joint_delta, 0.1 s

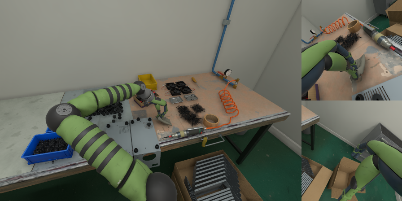R joints -77 27 -47 88 -20 53 40, 560 42 1075, 0 0 -100, 100 0 0, 118, tips 15 -28 141, 23 110 144, 6 110 144. L joints -27 -54 -71 115 -37 48 -49, 219 677 814, 7 0 -100, -99 7 -7, 3, tips 14 -26 147, 23 -43 144, 6 -44 143. Torso joints 286. Camera -6 86 1414, 21 77 -60, 96 -27 0

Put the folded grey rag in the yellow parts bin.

R500500500501500499500500 L509492523495516507500497t501490500i498506497m500501499
